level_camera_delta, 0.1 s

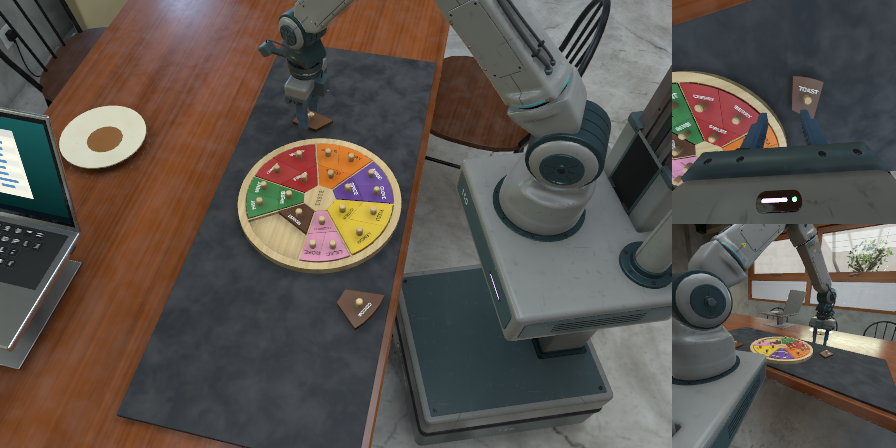R -67 857 878, 0 100 0, 36 0 93, 46. Base. Camera 1661, -1 82 57, 100 1 0

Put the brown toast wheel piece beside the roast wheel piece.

R502510532500523500500 B500500500
